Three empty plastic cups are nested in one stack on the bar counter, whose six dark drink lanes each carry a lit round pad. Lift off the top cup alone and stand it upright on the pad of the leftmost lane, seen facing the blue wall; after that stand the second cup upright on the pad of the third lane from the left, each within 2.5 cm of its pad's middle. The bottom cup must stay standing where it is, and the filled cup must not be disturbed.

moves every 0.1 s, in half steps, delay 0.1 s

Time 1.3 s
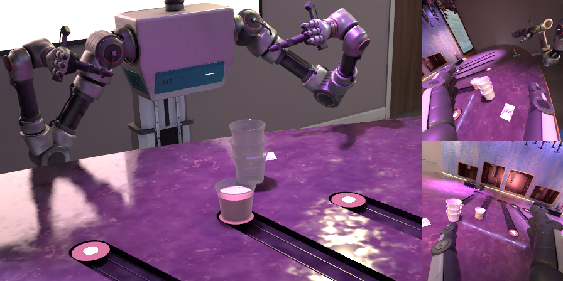C520 R412596673568507427433467434126t500425645i523574647m500574647r477574647e367675725 L554593718424507436443540572126t500576645i523426647m500426647r477426647e601655806

hold
B500500494
B500500479
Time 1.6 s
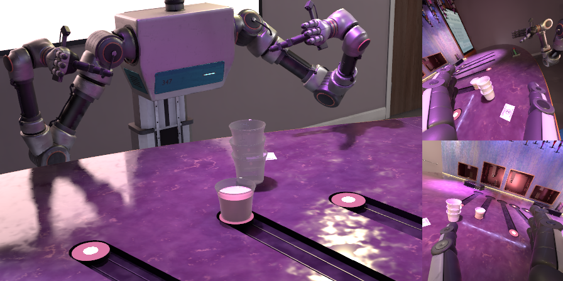C520 R411596674567507427432467435126t500425645i523574647m500574647r477574647e366675726 L554593718423507436444540572126t500576645i523426647m500426647r477426647e601655805

B500500461
B500500450
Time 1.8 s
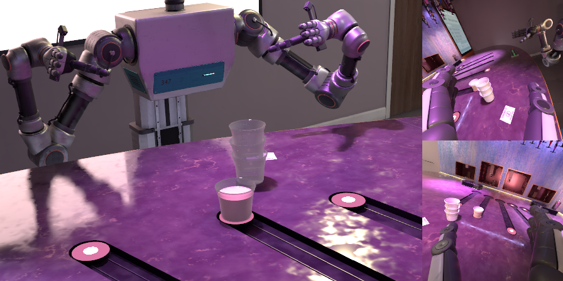C520 R405596677563507423429467438126t500425645i523574647m500574647r477574647e363675731 L550593713420507441448540575126t500576645i523426647m500426647r477426647e601655798

B500500449
B500500457
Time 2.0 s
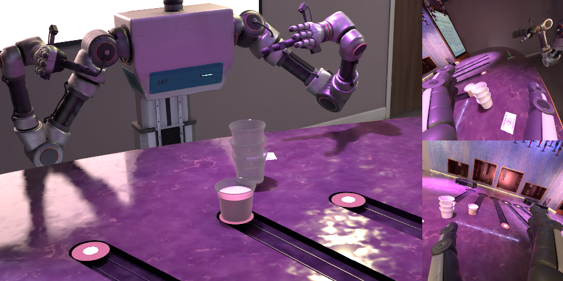C520 R395597682557507418424467444126t500425645i523574647m500574647r477574647e358675739 L542593706415507447454540579126t500576645i523426647m500426647r477426647e601655786

B500500474
hold
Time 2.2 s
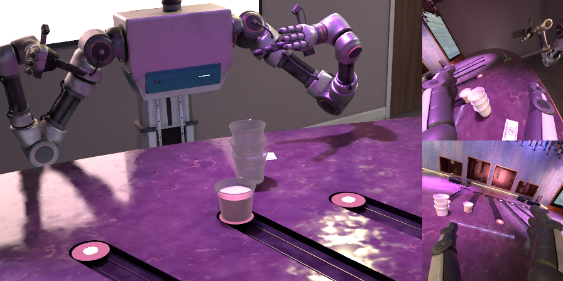C520 R390597685554507416422467447126t500425645i523574647m500574647r477574647e356675743 L538593703413507451458540581126t500576645i523426647m500426647r477426647e600655782

hold
hold
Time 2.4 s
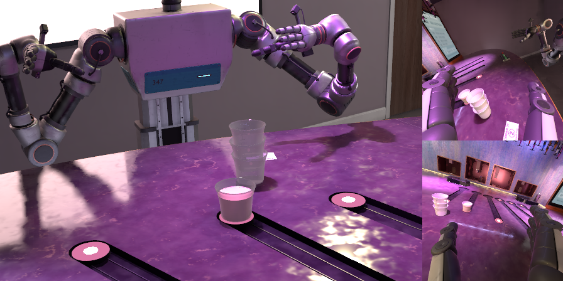C520 R390596685553507416421467448126t500425645i523574647m500574647r477574647e355675744 L538593702413507451458540581126t500576645i523426647m500426647r477426647e600655780

hold
hold
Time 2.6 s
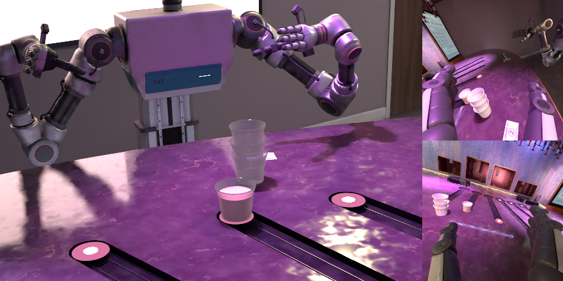C520 R390596685553507416422467448126t500425645i523574647m500574647r477574647e355675744 L538593702413507451458540581126t500576645i523426647m500426647r477426647e600655780

L495504489506494499500t500498500i500502500m500502500r500502500
L491508477512488498500t500495500i500505500m500505500r500505500
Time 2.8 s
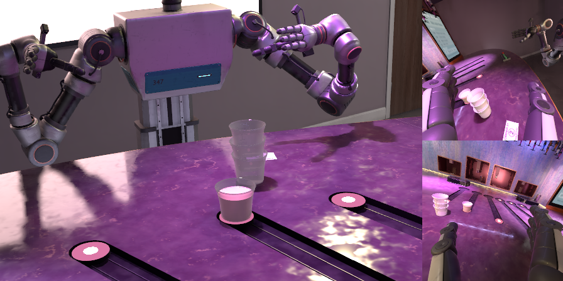C520 R390596685553507416421467448126t500425645i523574647m500574647r477574647e355675744 L538594701414508450456539581126t500575645i523426647m500426647r477426647e601654780

L486512468519482494500t500495500i500505500m500505500r500505500
L485514464525476493500t500496500i500505500m500505500r500505500
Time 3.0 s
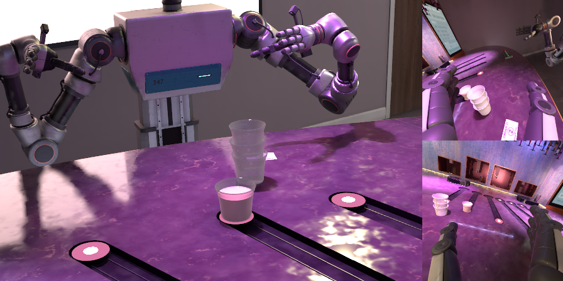C520 R390596685553507416421467448126t500425645i523574647m500574647r477574647e355675744 L536595698417514445452534581123t500571645i523431647m500431647r477431647e603651779

L485514462527474494500t500496500i500504500m500504500r500504500
L485514462525474493500i500504500m500504500r500504500
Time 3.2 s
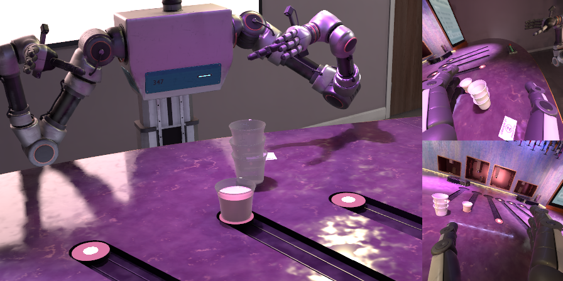C520 R390596685553507416421467448126t500425645i523574647m500574647r477574647e355675744 L534597693423522439445527579119t500569645i523433647m500433647r477433647e606646778

L483514461525474493500t500497500
L483514459527472494500t500499500i500501500m500501500r500501500
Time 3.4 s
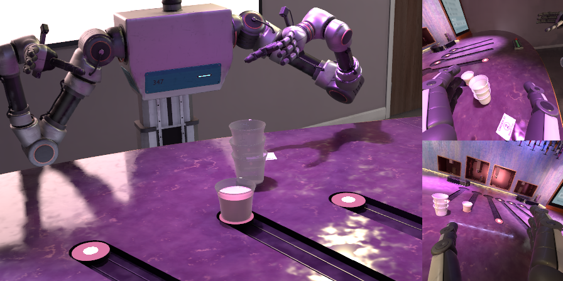C520 R390596685553507416421467448126t500425645i523574647m500574647r477574647e355675744 L533598690428527436440523577115t500568645i523435647m500435647r477435647e607643776

L485514460527472494500t500490502i500505501m500505501r500505501
L485514462525474491500t500499500i500499500m500499500r500499500
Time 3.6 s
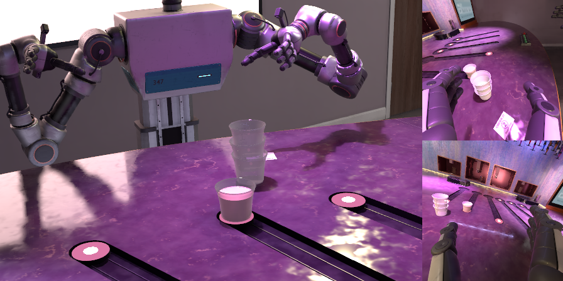C520 R390596685553507416421467448126t500425645i523574647m500574647r477574647e355675744 L531601685438538431431515571112t500566646i523436647m500437647r477437647e608635769

L483514461525474491500t500493502i500504501m500504501r500504501
L483516459527474494500t500503498i500498499m500498499r500498499
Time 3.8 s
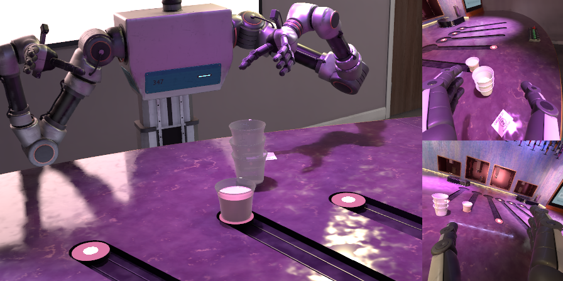C520 R390596685553507416421467448126t500425645i523574647m500574647r477574647e355675744 L529602680446546430425511565109t500563646i523437647m500437647r477437647e607630763

L483516459527474494500
L483516461525474493500t500503498i500498499m500498499r500498499
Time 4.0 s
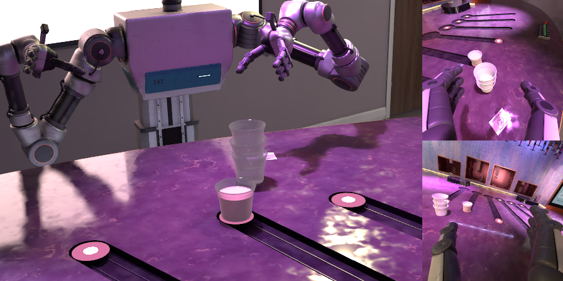C520 R390596685553507416421467448126t500425645i523574647m500574647r477574647e355675744 L528604676454554430419506558110t500564646i523437647m500437647r477437647e605626756

L483516461525474491500
L483516461527476492500t500501500
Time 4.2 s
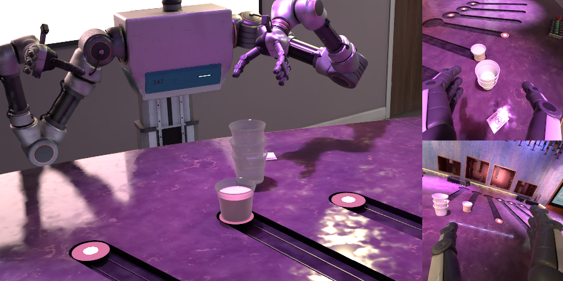C520 R390596685553507416421467448126t500425645i523574647m500574647r477574647e355675744 L526606673460560431415504553111t500565645i523436647m500436647r477436647e603624752

L483518461527476494500
L483520461525474493500
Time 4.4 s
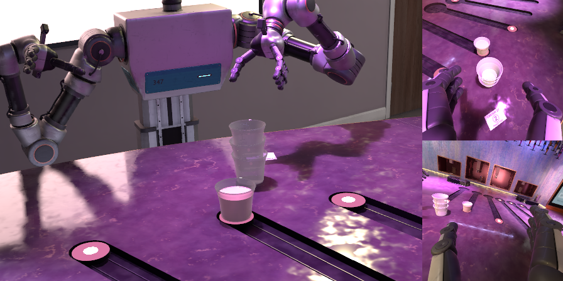C520 R390596685553507416421467448126t500425645i523574647m500574647r477574647e355675744 L525608668468568435411501545112t500565645i523436647m500436647r477436647e599619745

L483520461525474491500
L485520462525474491500
